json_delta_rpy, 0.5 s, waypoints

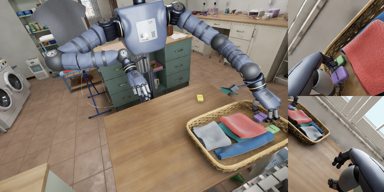R 430 -170 182, 14 2 -99, 98 14 14, 35, tips 15 22 125, 24 72 126, 6 72 125, -10 40 66, -22 39 59. L 699 296 53, 0 18 -98, -100 0 0, 31, tips 16 -24 124, 23 -71 125, 6 -70 125, -10 -42 56, -22 -41 51. Base. Camera 956 -301 584, -78 19 -59, 34 93 -15

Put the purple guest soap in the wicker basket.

{"right": {"position": {"x": 0.2, "y": 0.0, "z": -0.1}, "thumb": {"thumb_x": 0.1, "thumb_y": -0.3, "thumb_z": 0.1}, "index": {"index_x": 0.0, "index_y": -0.1, "index_z": 0.0}, "middle": {"middle_x": 0.0, "middle_y": 0.2, "middle_z": 0.2}, "ring": {"ring_x": -0.1, "ring_y": 0.0, "ring_z": 0.1}, "little": {"little_x": 0.5, "little_y": 0.2, "little_z": -0.4}}, "left": {"position": {"x": 1.3, "y": -0.2, "z": -24.3}, "rotation": {"roll": 0.0, "pitch": -0.1, "yaw": 0.0}, "grip": 0.17, "thumb": {"thumb_x": 1.0, "thumb_y": -15.9, "thumb_z": -4.1}, "index": {"index_x": -0.9, "index_y": 8.4, "index_z": -1.9}, "middle": {"middle_x": -0.4, "middle_y": 7.5, "middle_z": -3.0}, "ring": {"ring_x": -0.2, "ring_y": -0.2, "ring_z": -0.2}, "little": {"little_x": 0.8, "little_y": 0.8, "little_z": 0.8}}, "base": {"forward": -0.1, "left": 0.0, "turn_left": 0.0}}
